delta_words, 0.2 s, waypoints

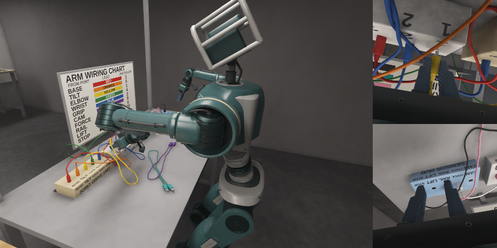R -37 405 1427, -33 94 11, -33 0 -94, 30. L -359 516 913, -80 54 27, -32 0 -95, 13. Base. Camera 598, 1 39 92, 100 -3 0

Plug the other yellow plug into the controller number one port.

R right 0 tipaway 0 L left 7 down 2 away 2 tipaway 0 close 13 B500500500
